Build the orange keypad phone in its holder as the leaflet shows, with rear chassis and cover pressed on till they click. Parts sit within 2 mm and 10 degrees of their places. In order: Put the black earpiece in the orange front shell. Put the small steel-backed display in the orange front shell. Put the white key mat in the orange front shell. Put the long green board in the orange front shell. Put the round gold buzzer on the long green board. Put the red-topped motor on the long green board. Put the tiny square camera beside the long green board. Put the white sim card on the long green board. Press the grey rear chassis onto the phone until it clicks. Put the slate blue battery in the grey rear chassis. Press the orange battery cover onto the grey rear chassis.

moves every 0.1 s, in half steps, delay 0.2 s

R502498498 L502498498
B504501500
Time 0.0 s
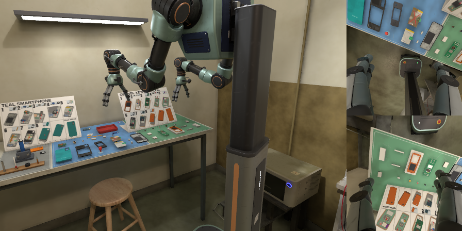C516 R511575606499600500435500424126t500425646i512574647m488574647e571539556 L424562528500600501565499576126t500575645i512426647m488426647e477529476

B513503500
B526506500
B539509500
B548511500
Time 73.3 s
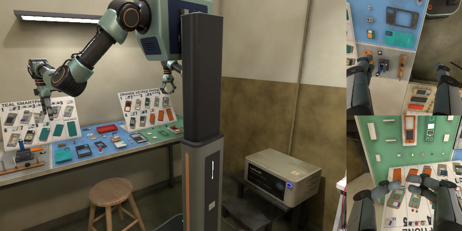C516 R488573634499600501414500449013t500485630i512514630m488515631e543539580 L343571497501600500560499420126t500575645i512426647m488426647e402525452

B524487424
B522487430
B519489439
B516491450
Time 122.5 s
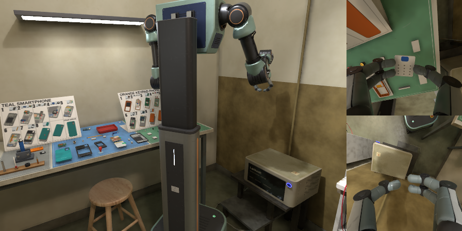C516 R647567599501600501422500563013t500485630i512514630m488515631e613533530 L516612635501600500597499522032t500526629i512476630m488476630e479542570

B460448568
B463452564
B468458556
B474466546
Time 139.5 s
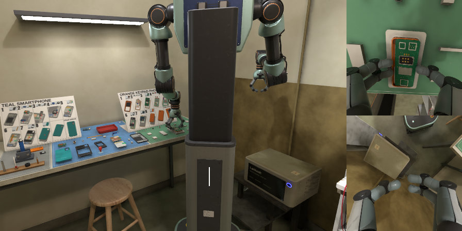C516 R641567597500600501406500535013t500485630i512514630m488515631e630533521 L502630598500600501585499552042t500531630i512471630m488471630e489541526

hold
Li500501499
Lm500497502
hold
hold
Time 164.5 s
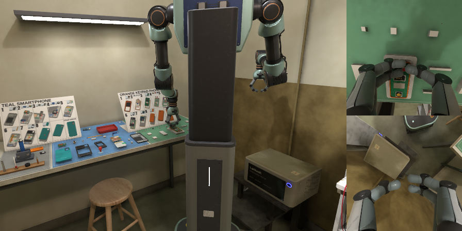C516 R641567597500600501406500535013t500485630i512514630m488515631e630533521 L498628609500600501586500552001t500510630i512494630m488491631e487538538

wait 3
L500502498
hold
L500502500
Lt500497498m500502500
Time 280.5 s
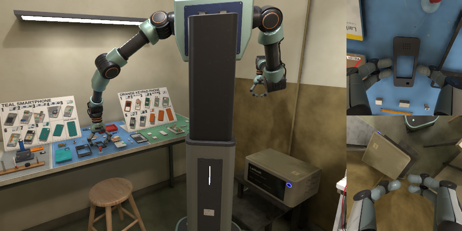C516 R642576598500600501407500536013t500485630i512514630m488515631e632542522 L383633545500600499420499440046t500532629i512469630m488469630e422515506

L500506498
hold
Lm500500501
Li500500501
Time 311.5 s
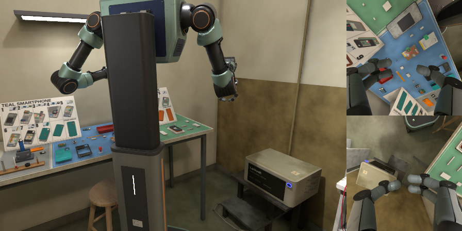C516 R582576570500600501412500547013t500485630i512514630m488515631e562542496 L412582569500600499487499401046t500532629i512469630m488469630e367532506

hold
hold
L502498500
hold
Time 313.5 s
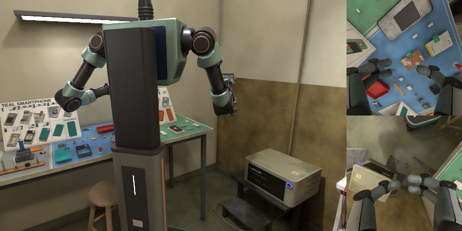C516 R581601570500600501412500547013t500485630i512514630m488515631e561565496 L411607569500600499487499401046t500532629i512469630m488469630e368555505

R502532498e503542504 L500530498e493538507
R502518498 L500518498
R500504498 L500504498
hold
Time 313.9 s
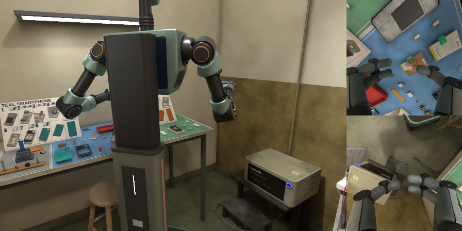C516 R581609570500600501412500547013t500485630i512514630m488515631e561574496 L411615569500600499487499401046t500532629i512469630m488469630e367564505

hold
hold
hold
L481500505500496500500t500495500i500505500m500505500
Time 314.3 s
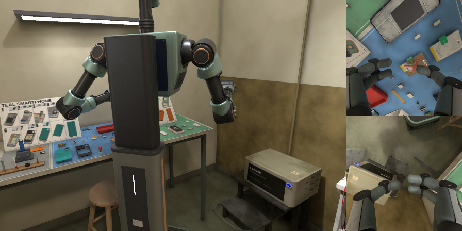C516 R581610570500600501412500547013t500485630i512514630m488515631e561575496 L411616569500600499487499401046t500532629i512469630m488469630e367565505

L459500512500492500500
L439500524500488500500t500498500i500501500m500501500
L428500533500486498500t500498499i500501500m500501500
L421498540500484498500t500499500i500501500m500501500
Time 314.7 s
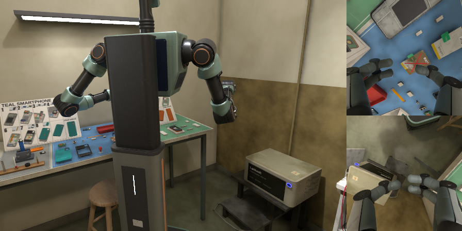C516 R582610570500600501412500547013t500485630i512514630m488515631e561575496 L407616570499600499489499401040t500529629i512472630m488472630e360559508

L423496540500484500500e439368566
L429496535500484500500t500498499i500503499m500503499
L432498531500484500500t500501500i500500501m500500501
L432498533500486500500t500499500i500501500m500501500e496368578
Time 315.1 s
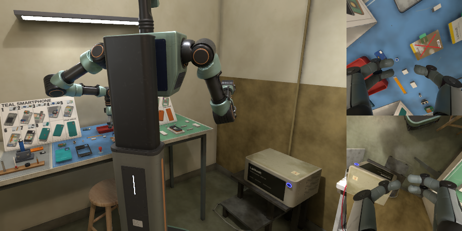C516 R581610570500600501412500547013t500485630i512514630m488515631e561575496 L392616578500600499500499400037t500527629i512473630m488473630e345534520

L431500539502486500500t500501501m500500501e505408560
L430500543502486500500
L425500542500486502500e497528482
L423502538501488504500
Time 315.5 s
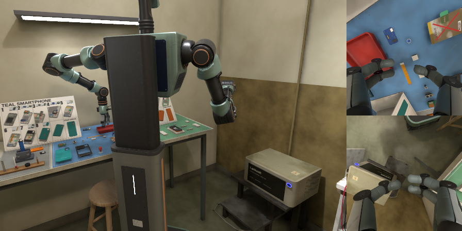C516 R581610570500600501412500547013t500485630i512514630m488515631e561575496 L378616585500600499510499401036t500527629i512474630m488474631e343510534

L425506536501488504500
L425506538501488504500
L427508541501488504500
L430506545501488504500
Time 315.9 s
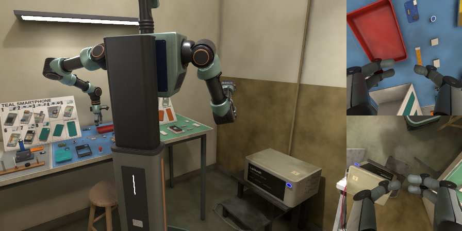C516 R581610570500600501412500547013t500485630i512514630m488515631e561576496 L365617593499600499519499402036t500527630i512474630m488474631e342519529

L435506548501488504500
L439512550501490504500
L445520549501494504500
L452524544501496504500
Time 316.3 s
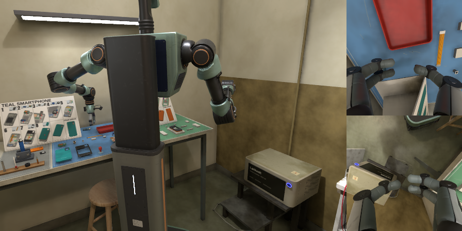C516 R581610570500600501412500547013t500485630i512514630m488515631e561576496 L348619603497600498528499404036t500527630i512474630m488474631e348536529

L459524539501496504500
L468522529
L477516522501498504500
L488508512
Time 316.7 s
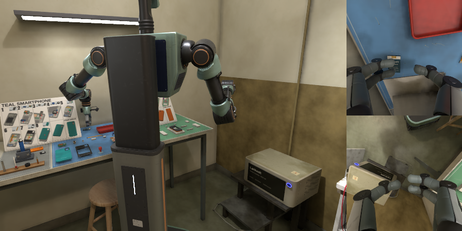C516 R581610570500600501412500547013t500485630i512514630m488515631e561576496 L337624612497600497532499405036t500527630i512474630m488474631e358548539

hold
hold
hold
L500496498
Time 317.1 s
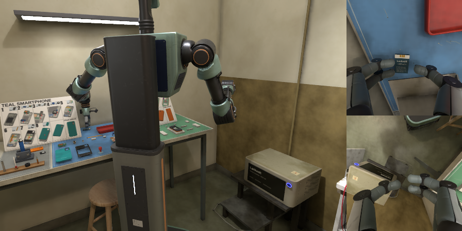C516 R581610570500600501412500547013t500485630i512514630m488515631e561576496 L334627615496600497533499406036t500527630i512474630m488474631e363549544

hold
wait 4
L503496495
hold
hold
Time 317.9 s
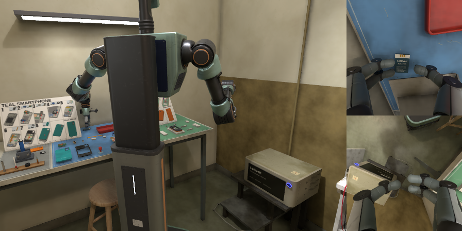C516 R581610570500600501412500547013t500485630i512514630m488515631e561576496 L334627615495600497533499406036t500527630i512474630m488474631e363549544

hold
L498500498
L496504499
L494508499500500498500
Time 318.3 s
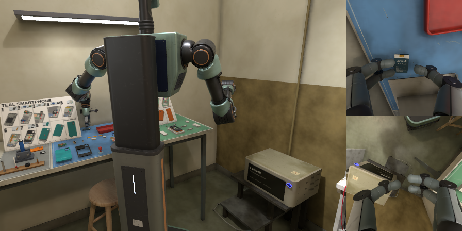C516 R581610570500600501412500547013t500485630i512514630m488515631e561576496 L334627615495600497533499406036t500527630i512474630m488474631e363549544

L492510499
L492510499
L494510499502502500500
L498510498
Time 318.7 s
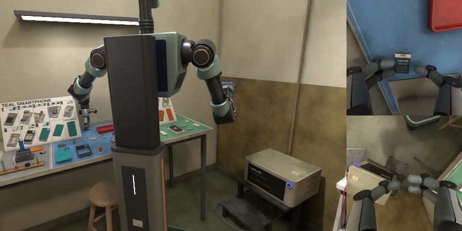C516 R581610570500600501412500547013t500485630i512514630m488515631e561576496 L333629615496600497533499406036t500527630i512474630m488474631e364549546

L499510496
L500508498
L500508498
L502506498
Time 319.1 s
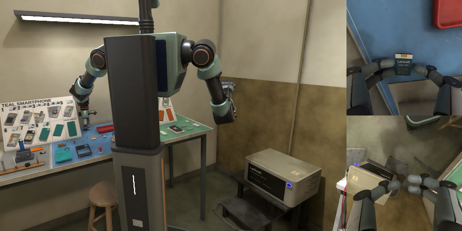C516 R581610570500600501412500547013t500485630i512514630m488515631e561576496 L332631616497600498532499405036t500527630i512474630m488474631e366550547

L504504497
hold
L502498498
hold
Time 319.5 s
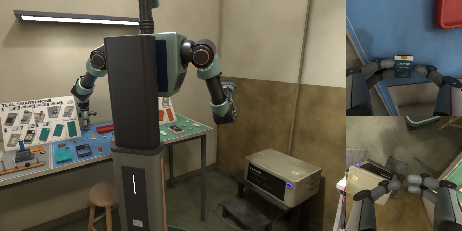C516 R581610570500600501412500547013t500485630i512514630m488515631e561576496 L332634616496600498532499405036t500527630i512474630m488474631e367550548

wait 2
Lt500495500i500505501m500505500
hold
Lt500495500i500505500m500505500
Lt500501499i500501499m500501499
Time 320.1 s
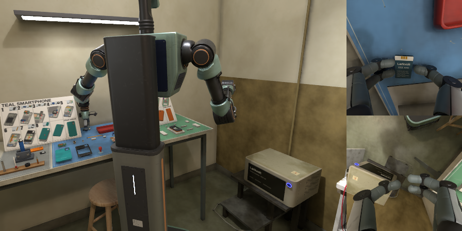C516 R581610570500600501412500547013t500485630i512514630m488515631e561576496 L332634616496600498532499405034t500526630i512475630m488475631e367550548

Lt500499499i500502499m500502499
hold
Lt500497499i500502499m500502499
hold
Li500502499
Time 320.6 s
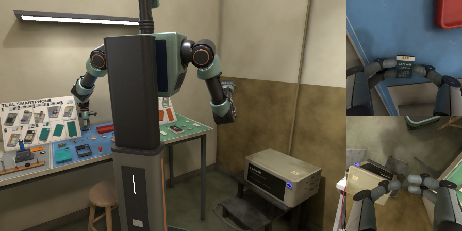C516 R581610570500600501412500547013t500485630i512514630m488515631e561576496 L332633616496600498532499405030t500525629i512478631m488478631e367550548

Lm500502500
hold
hold
L500496498
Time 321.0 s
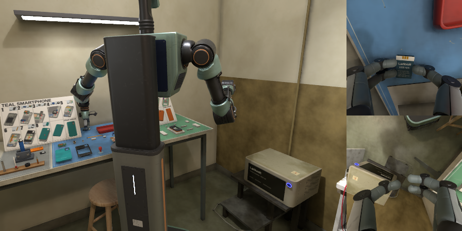C516 R581610570500600501412500547013t500485630i512514630m488515631e561576496 L332633616496600498532499405028t500524629i512479630m488478630e367550548

L500492498
L502490498
L502490500
hold
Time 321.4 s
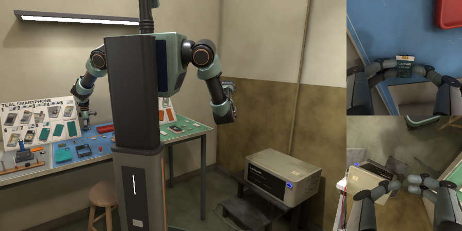C516 R581610570500600501412500547013t500485630i512514630m488515631e561576496 L332633616496600498532499405028t500524629i512479630m488479631e367550548

L502494498
hold
L502496498t500498499i500502500m500502499
hold
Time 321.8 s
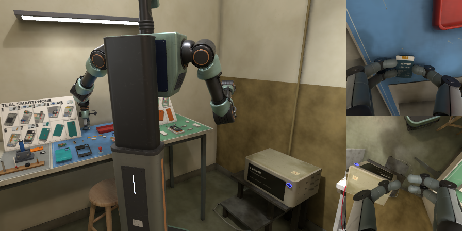C516 R581610570500600501412500547013t500485630i512514630m488515631e561576496 L332632616496600498532499405028t500523629i512479630m488479631e366550548

hold
hold
L511478494500494500500t500497499m500503499
L522462486500490500500
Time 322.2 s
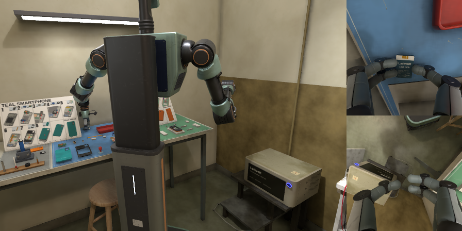C516 R581610570500600501412500547013t500485630i512514630m488515631e561576496 L332632616496600498532499405027t500523629i512479630m488479631e366550548

L530462461500484500500
L539474437500480500500
L554482427502478498500
L568486427501476496500
